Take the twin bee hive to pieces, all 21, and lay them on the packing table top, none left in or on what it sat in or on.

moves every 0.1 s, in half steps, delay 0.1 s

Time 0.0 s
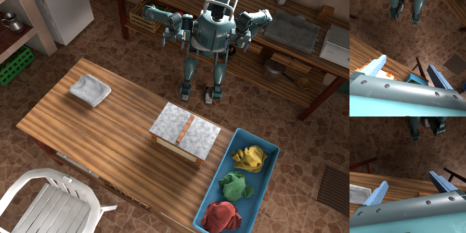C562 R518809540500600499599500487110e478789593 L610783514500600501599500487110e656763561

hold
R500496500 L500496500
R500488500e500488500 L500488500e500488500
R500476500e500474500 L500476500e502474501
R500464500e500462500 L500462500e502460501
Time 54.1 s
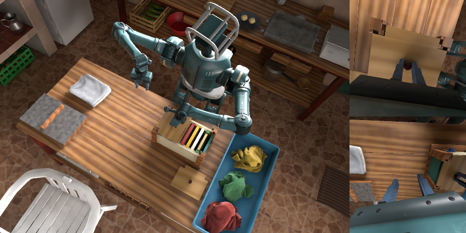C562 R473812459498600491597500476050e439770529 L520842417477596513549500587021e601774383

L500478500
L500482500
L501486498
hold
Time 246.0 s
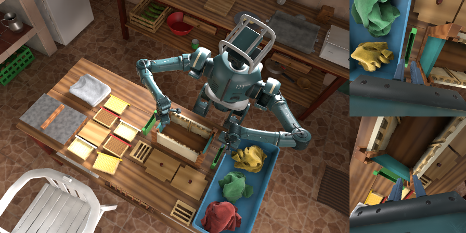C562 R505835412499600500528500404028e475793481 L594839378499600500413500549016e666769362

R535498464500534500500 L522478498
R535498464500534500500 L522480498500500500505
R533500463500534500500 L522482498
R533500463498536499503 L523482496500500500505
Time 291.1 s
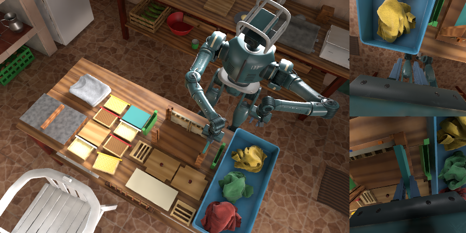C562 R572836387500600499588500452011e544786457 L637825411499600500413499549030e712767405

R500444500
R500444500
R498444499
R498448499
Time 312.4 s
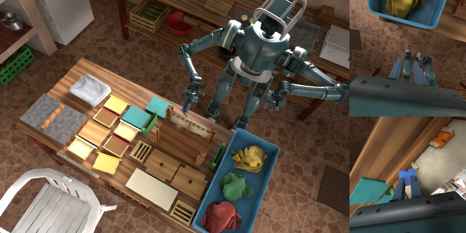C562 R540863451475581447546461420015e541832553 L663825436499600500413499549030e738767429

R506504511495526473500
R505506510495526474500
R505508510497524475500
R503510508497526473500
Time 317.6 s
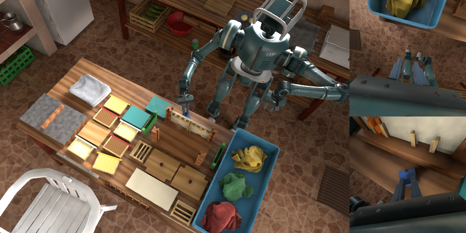C562 R546886458512573433402499481020e567855564 L663825436499600500413499549030e738767429

hold
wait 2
R499482504
R500464506
R508452501500506500500
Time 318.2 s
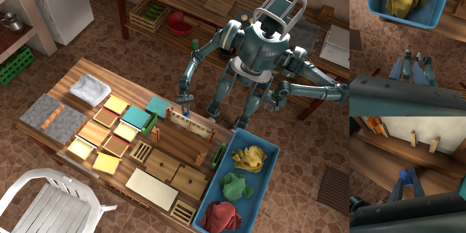C562 R546885458512573433402500481025e566855564 L663825436499600500413499549030e738767429

R519452490500514500500
R530456477498522499500
R539466466498528499500
R545470461498532499500e547530456
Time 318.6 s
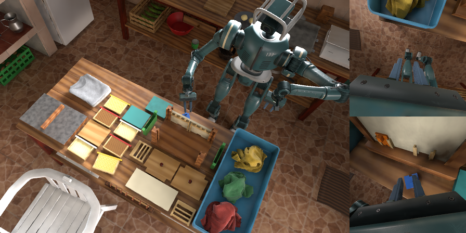C562 R549875456506573432400499490025e567855563 L663825436499600500413499549030e738767429

R545470460499534502500
R546470458499534502500
R548470454497532501500e509502448
R541474456498528499500e421460466
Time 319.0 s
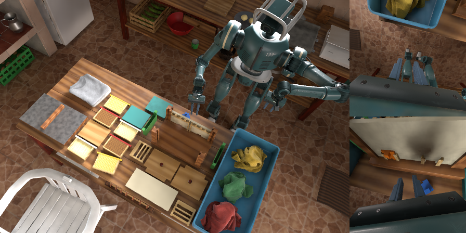C562 R558869448490573432401499514025e577861552 L663825436499600500413499549030e738767429

R532484461498524499500e355416470
R523496468498522499500e348390455
R519504467501520498500e382384433
R518506460501520498500e423396417
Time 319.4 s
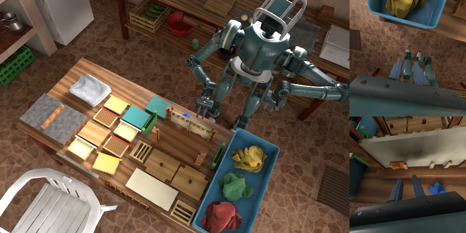C562 R566865439477571434405499532025e555847544 L663825436499600499413499549030e738767429

R513504460500520500500e464426422
R513504466500516500500e488456436
R513502473501512498500e501474451
R510502478501510498500e506484462
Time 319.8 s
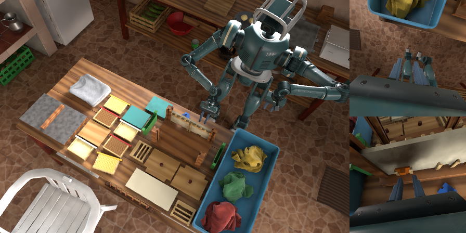C562 R569866431468571437410499545025e545831528 L663825436499600500413499549030e738767429

R508500486
R504500495
hold
hold
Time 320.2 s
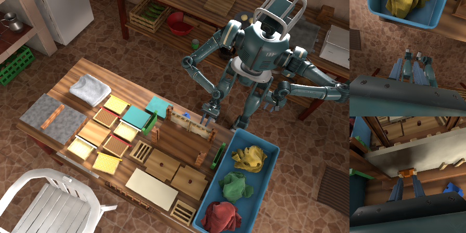C562 R571866428465571439413499549025e546829523 L663825436499600500413499549030e738767429

hold
hold
R500502500
hold
hold
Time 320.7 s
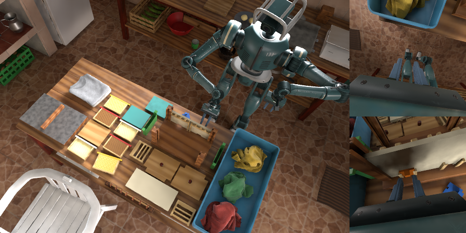C562 R571866428466571439413499548025e546829523 L663825436499600500413499549030e738767429

R502500501
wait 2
R498502499
R498504495
R497508492
R497508492e500496496
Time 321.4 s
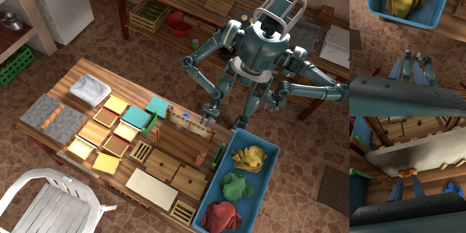C562 R571867428466571439413499548025e546829523 L663825436499600500413499549030e738767429

R494508493
R494506493
R496510494
R497510492e500496496
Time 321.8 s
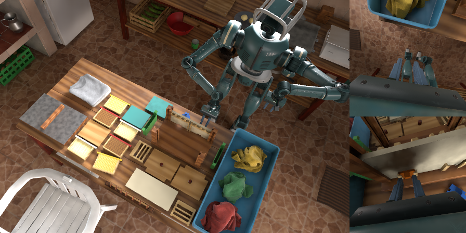C562 R570868426466571439413499548025e546829522 L663825436499600500413499549030e738767429

R497510492
R497508492498502499500
R496508494
R496508494e498496495
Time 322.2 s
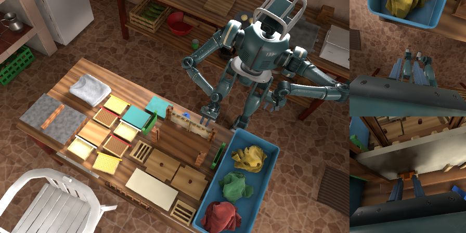C562 R569870424465571439413500549025e547829521 L663825436499600500413499549030e738767429

R497508492
R497508492
R498506495
hold
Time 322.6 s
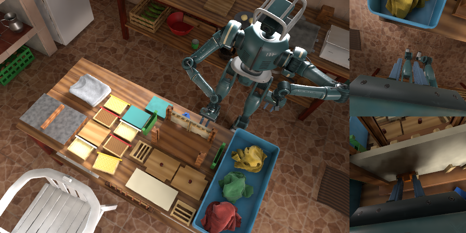C562 R568872423465571439413500549025e547828520 L663825436499600500413499549030e738767429

hold
hold
R500500500500500500475
hold
hold
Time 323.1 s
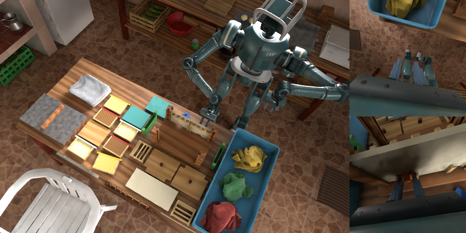C562 R568872423465571439413500549022e547828520 L663825436499600500413499549030e738767429

hold
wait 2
R498498499
R498494499
R500490500
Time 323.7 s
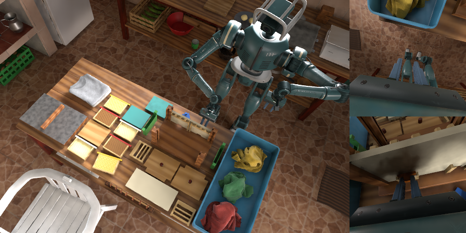C562 R568872423465571439413500549015e547828520 L663825436499600500413499549030e738767429

R500488500
R500486500
R500486500
R502486501
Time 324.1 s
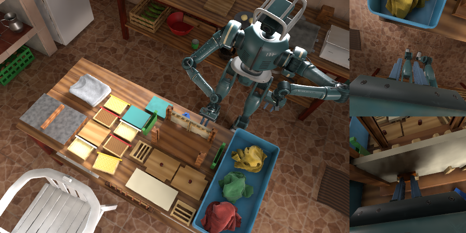C562 R568870423465571439413500549015e546828520 L663825436499600500413499549030e738767429

R501488498
R501488498
R498488499
R498488499
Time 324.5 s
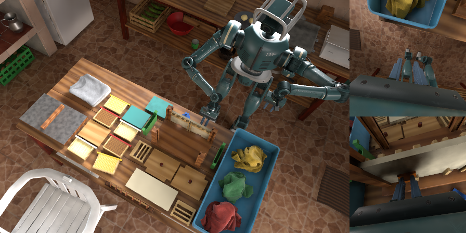C562 R568867423465571439413500549015e546827519 L663825436499600500413499549030e738767429

R498488499
R501488498
R501488498
R501488498
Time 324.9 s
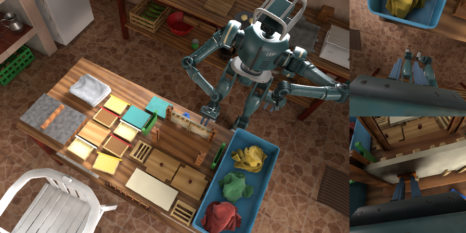C562 R568865423465571439413500549015e545826519 L663825436499600500413499549030e738767429

R501488498
R500488500
R498488499
R498488499
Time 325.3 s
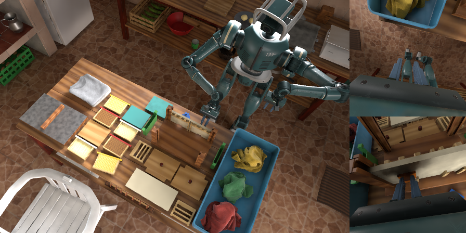C562 R568862422465571439413500549015e545825519 L663825436499600500413499549030e738767429

R498490499
hold
hold
hold
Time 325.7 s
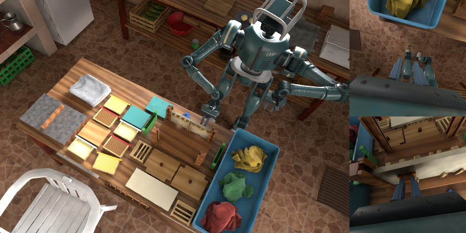C562 R568860423465571439413500549015e545824519 L663825436499600500413499549030e738767429

R505498510500506494500
R511498521499512487500
R515500527500520478500
R513502527499524474500
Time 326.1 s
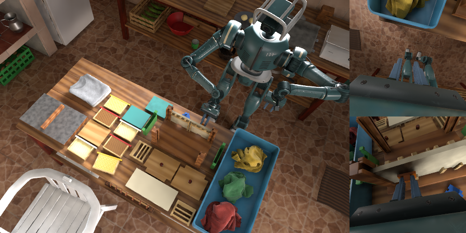C562 R569860425467573440416506554015e545825520 L663825436499600500413499549030e738767429

R511506521500526472500e502506505
R509508516500526472500
R508506512500524472500
R508508512500524472500
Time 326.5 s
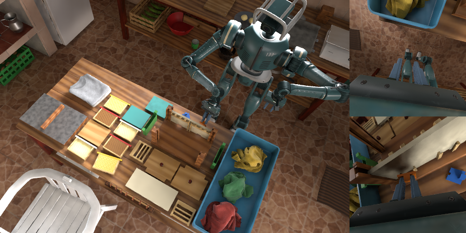C562 R572861429471579446430522568015e545827521 L663825436499600500413499549030e738767429

R508506514500526472500
R508506514500526472500
R508506512500526472500
R508506512500526472500
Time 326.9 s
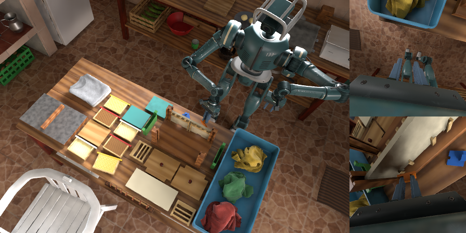C562 R573862432478584450450534579015e547830523 L663825436499600500413499549030e738767429

R508506512500526472500
R510506512500526472500
R508508512500526472500
R507510509498524471500
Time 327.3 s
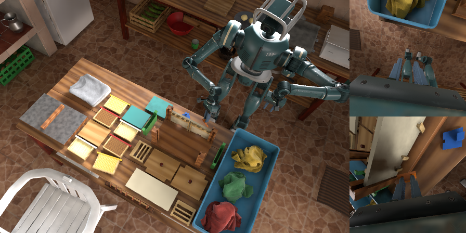C562 R575863434487587453474542587015e548833525 L663825436499600500413499549030e738767429

R506512507498526471500
R504512506500526472500
R504512506500526472500
R504512506500526472500
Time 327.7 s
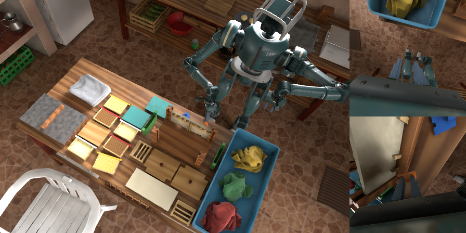C562 R576866436496589454499546589015e550837528 L663825436499600500413499549030e738767429

R505512504500526472500
R506512502499524474500
R505512504497524473500
R505514504498526471500
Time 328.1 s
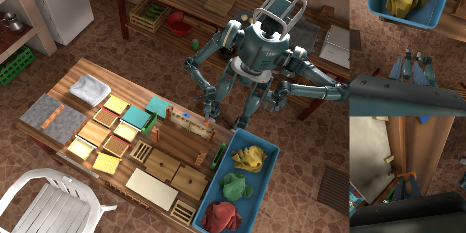C562 R577868437505588454525544586015e552840531 L663825436499600500413499549030e738767429

R505514504500526472500
R506514502500526472500
R506512502498526471500
R503512503498526471500
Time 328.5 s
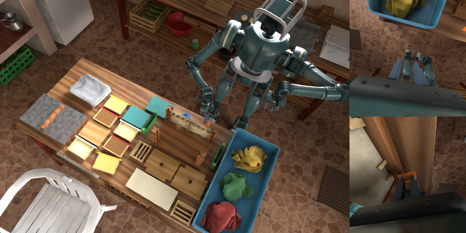C562 R578872437515585450552536578015e555845536 L663825436499600500413499549030e738767429

R503510503500524472500
R503510503500524472500
R504510501499526474500
R503510503500526472500
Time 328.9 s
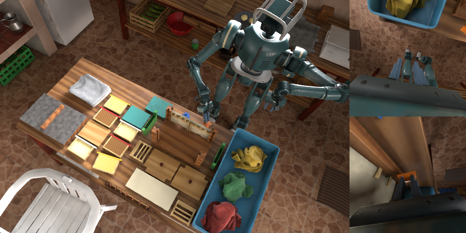C562 R579873438522582447569525568015e557848539 L663825436499600500413499549030e738767429

R503510503500526472500
R503512503498526471500
R504516501498526471500
R502518501499524474500
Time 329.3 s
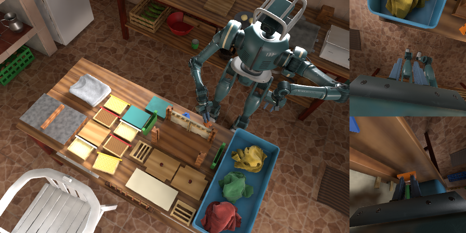C562 R579876439528576441584510553015e561852543 L663825436499600500413499549030e738767429

R502524501500516483500
R500528500501508492500
R500528500
R498524499
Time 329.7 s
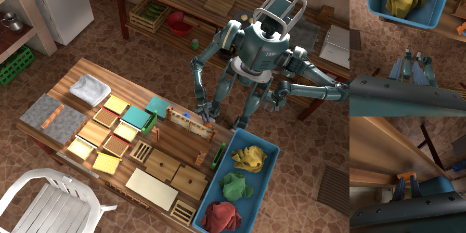C562 R579881439530573439590500544015e565855546 L663825436499600500413499549030e738767429

R500518500
R502512501
R502508501
hold
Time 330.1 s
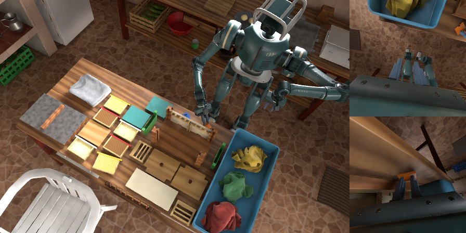C562 R580884439530573439590500544015e566855547 L663825436499600500413499549030e738767429

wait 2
R500500500
R500504500498500499500
R499506502e496498505
R499508502
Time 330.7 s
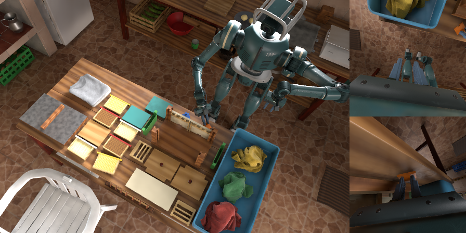C562 R580885439530572438590500544015e566855547 L663825436499600500413499549030e738767429

R499508502500502500500
R500500500500500500500
hold
hold
